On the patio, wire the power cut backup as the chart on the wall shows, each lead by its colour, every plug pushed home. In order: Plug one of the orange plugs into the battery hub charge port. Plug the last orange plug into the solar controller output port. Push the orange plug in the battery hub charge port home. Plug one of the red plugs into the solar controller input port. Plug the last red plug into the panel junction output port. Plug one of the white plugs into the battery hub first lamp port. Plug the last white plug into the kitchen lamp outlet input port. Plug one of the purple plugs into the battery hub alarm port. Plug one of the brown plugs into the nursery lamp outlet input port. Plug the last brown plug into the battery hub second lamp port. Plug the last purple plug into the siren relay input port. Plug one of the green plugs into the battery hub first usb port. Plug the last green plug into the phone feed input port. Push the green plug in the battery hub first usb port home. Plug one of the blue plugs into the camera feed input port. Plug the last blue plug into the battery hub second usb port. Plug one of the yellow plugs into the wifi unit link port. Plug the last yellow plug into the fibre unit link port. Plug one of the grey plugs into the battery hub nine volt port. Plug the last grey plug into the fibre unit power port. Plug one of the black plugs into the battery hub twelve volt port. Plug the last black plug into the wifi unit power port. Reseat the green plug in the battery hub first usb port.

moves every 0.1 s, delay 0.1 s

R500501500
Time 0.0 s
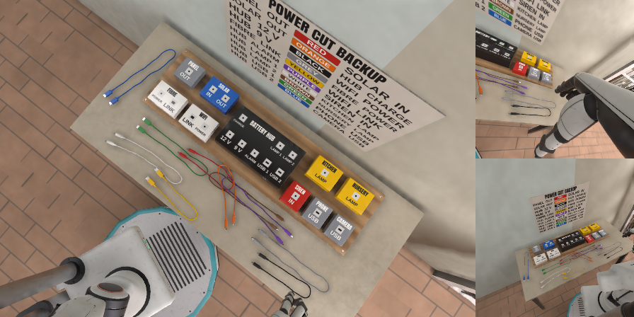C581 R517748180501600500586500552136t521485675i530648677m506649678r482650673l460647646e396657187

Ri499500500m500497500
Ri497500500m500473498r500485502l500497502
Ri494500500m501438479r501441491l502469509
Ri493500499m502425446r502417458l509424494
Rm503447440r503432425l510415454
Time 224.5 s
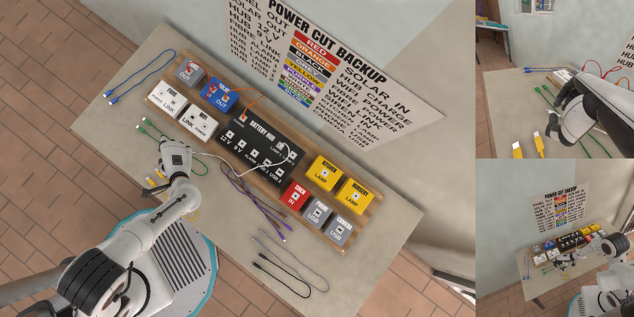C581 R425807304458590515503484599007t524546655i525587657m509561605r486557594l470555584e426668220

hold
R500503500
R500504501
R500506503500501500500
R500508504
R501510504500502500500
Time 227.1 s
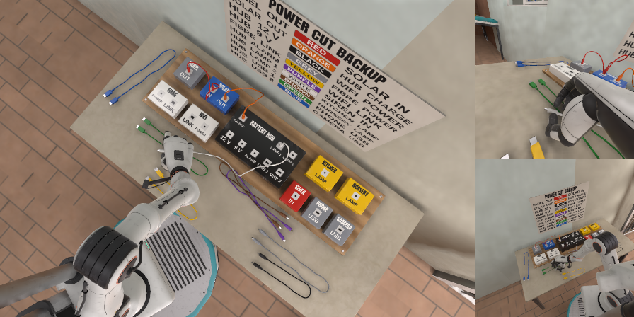C581 R425818311460590517509486599007t524546655i525587657m509561605r486557594l470555584e429674231

hold
R500501499
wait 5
Rt500501500i500499500
Rt500505500i501495500
R500501499
Ri500495500
R500501498t500503500i500495500
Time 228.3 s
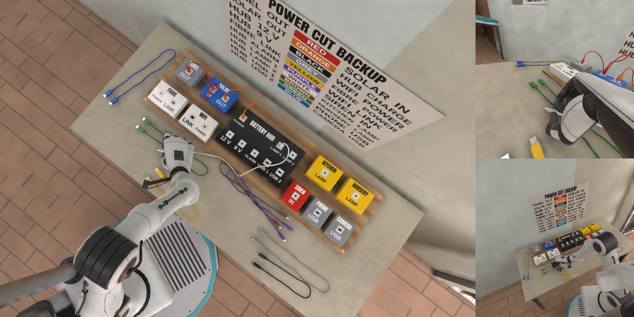C581 R425818311460590517509486599001t525550655i526583657m509562605r486557594l470555584e429674231

Ri500495500
Rt500503500i501495500
Rt500499500i500499500
Rt500502499i500497498m500500499r500500499
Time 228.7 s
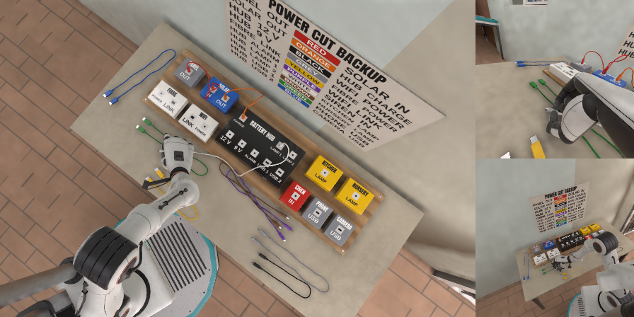C581 R425818310460590517509486599000t525552655i526579657m509562605r486557594l470555584e429674230

R499502500t500504497i500495496m500500496r500500496l501501497
Rt501506497i501495497m500499495l501501496
Rm500500495r500500496
Ri501494497m500500495r500500496l501501496
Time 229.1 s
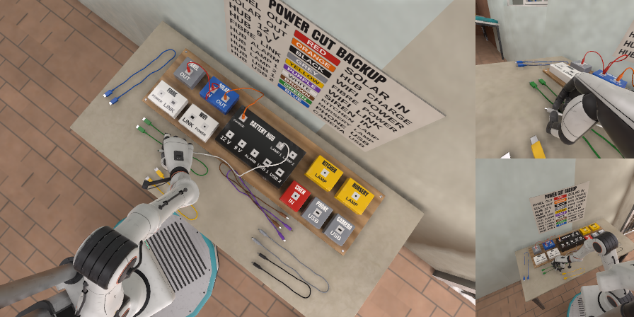C581 R425818311460590517509486599000t525552655i526578657m509561602r486557590l470556582e429674231

Rt500507497m500500495r500500496
Rm500500496r500501496l500501497
Rm500500496r500501496l500500497
Rm500500496r500501496l500501497
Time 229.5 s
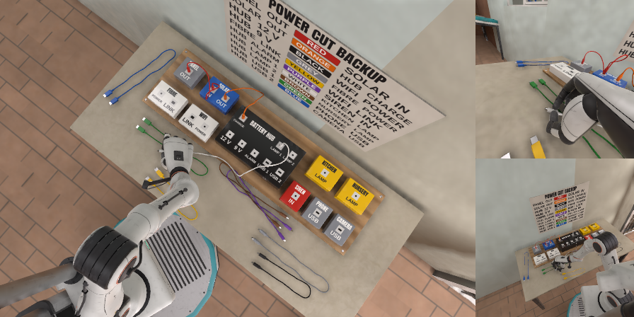C581 R425818311460590517509486599000t525552654i526578657m510561596r486557586l470557577e429674231

R500500499t501508496i502492496m500501496r500501496l500501497
R500498499r499501497l500501497
R500496499m500502498r499502498l500501498
R501494499m500502498l500501499
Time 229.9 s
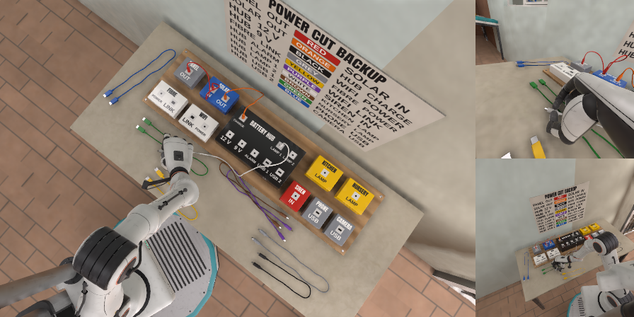C581 R425818310460590517509486599000t525552654i527578657m510562591r486558581l470559573e429674230

R501492499r500502499
R500490500r500502499
R499489500
R500488500
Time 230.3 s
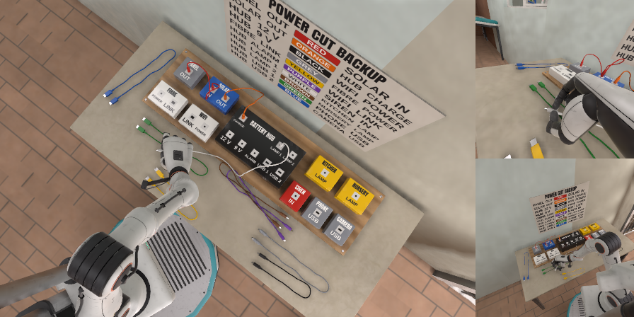C581 R425814310460590517509486598000t525552654i527578657m510564589r486561579l469560572e427672227

R500487500
R499488499
R499489499
R499491499
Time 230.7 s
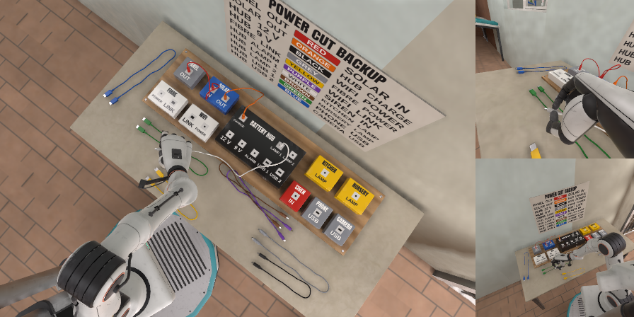C581 R425808311460590517509485598000t525552654i527578657m510564589r486561579l469560572e425669223

R500494500
hold
hold
R500501499
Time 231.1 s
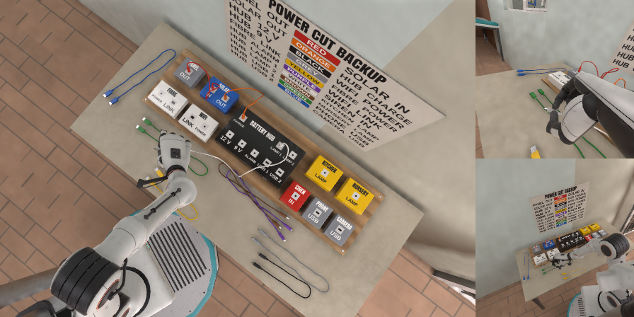C581 R424805310460590517509486599000t525552654i527578657m510564589r486561579l469560572e423667221

R502498499501500499500
R505493498502500498500
R510485497504499496500
R514479496506499494500
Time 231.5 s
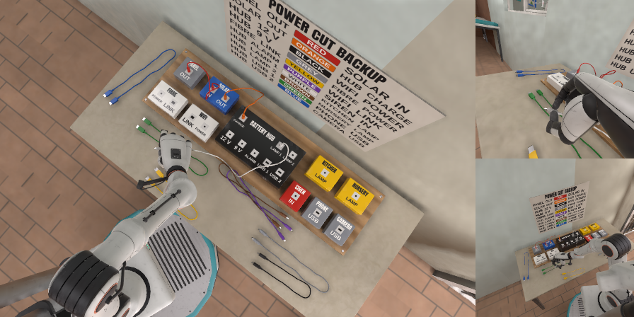C581 R426802310462591519509483598000t525552654i527578657m510564589r486561579l469560572e423666219

R517474497507499492500
R519471497507499491500
R519472497506499491500
R519474497506499491500
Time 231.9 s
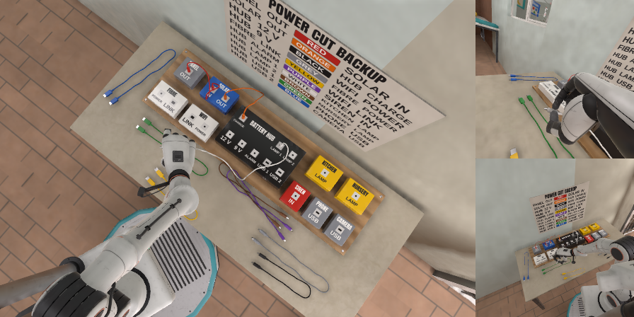C581 R434790309473592528505472596000t525552654i527578657m510564589r486561579l469560572e419662210

R519474497506499491500
R520471498506500491500
R520470498506500490500
R520470498506499490500
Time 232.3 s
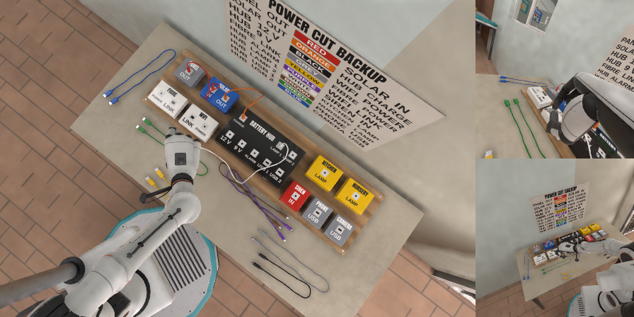C581 R444778309486592537500463593000t525552654i527578657m510564589r486561579l469560572e413659200

R520471499506499490500
R520472502506499489500
R521474502506499489500
R522476502505499490500
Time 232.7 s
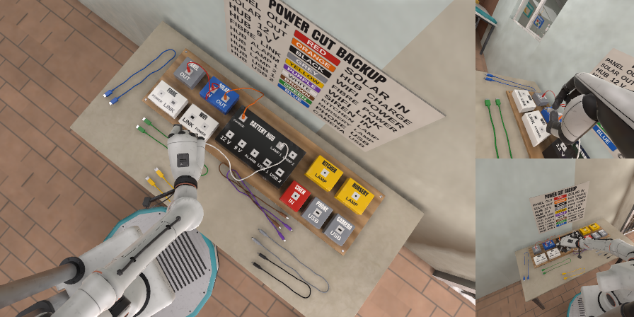C581 R453764309500589545491455589000t525552654i527578657m510564589r486561579l469560572e408657193

R522474503505500489500
R521473503505500489500
R520473503504500489500
R522473503504499489500
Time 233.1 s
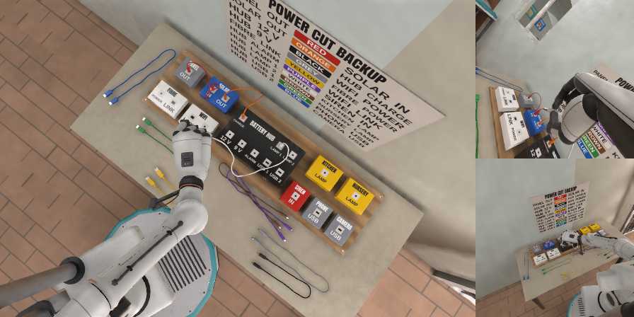C581 R463752311514585552483451585000t525552654i527578657m510564589r486561579l469560572e405657189

R522473503504499489500
R522474503504500489500
R521476502504500489500
R521477502503500490500
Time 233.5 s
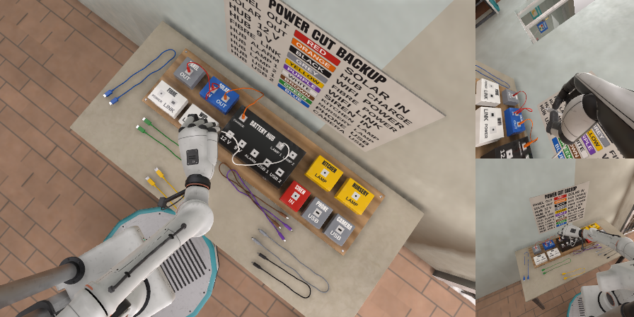C581 R473740313527578556474449582000t525552654i527578657m510564589r486561579l469560572e404657188

R521477502503500490500
R521477503503500489500
R522475503503500489500
R523475503503500489500
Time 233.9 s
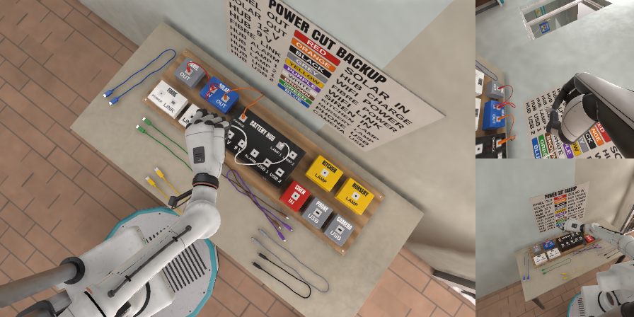C581 R483729314538570560466451580000t525552654i527578657m510564589r486561579l469560572e404657187

R523475503503500489500
R524475504503500488500
R525477505503500488500
R526479505502500489500
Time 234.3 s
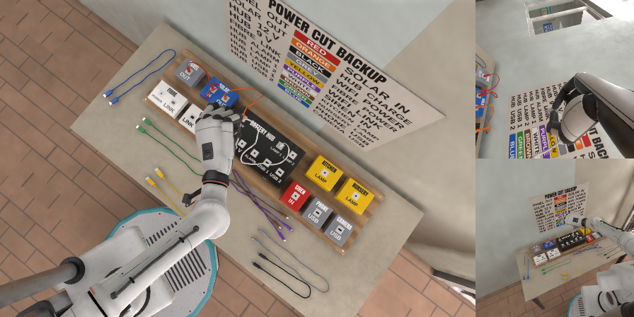C581 R494717316549561563457454578000t525552654i527578657m510564589r486561579l469560572e405657189

R527481506502500490500
R529481507502500489500
R529482508501500489500
R528481508501500489500
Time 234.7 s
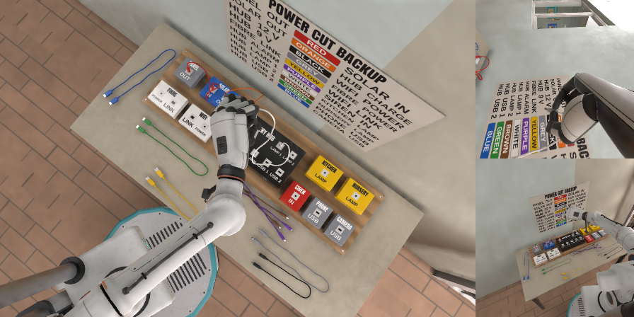C581 R507707319558551564450460577000t525552654i527578657m510564589r486561579l469560572e410657192

R528481508502501489500
R529483508502501489500
R528484507502500490500
R527485506501500490500
